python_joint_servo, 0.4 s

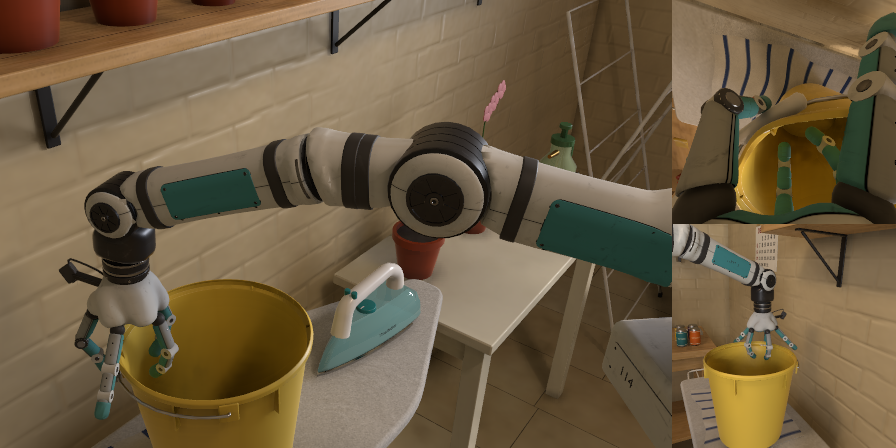R joints 23 72 37 2 67 149, 761 -295 1116, 7 1 -100, -99 -12 -7, 58, tips 0 -37 147, 111 -36 130, 22 30 147, -21 30 147, -112 -36 130. Torso joints 930. Camera 581 480 1774, -12 -86 -50, -99 12 2
arm.servo_j([0.410, 1.264, 0.646, 0.036, 1.168, 2.598])
arm.gripper.move(0.058)
arm.move_thumb(0.000, -0.037, 0.147)
arm.move_index(0.111, -0.036, 0.130)
arm.move_middle(0.022, 0.030, 0.147)
arm.move_ring(-0.021, 0.030, 0.147)
arm.move_little(-0.112, -0.036, 0.130)
torso.move(0.930)

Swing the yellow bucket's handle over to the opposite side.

arm.servo_j([0.409, 1.300, 0.608, 0.048, 1.163, 2.594])
arm.gripper.move(0.057)
arm.move_thumb(0.000, -0.036, 0.146)
arm.move_index(0.113, -0.037, 0.129)
arm.move_little(-0.114, -0.037, 0.128)
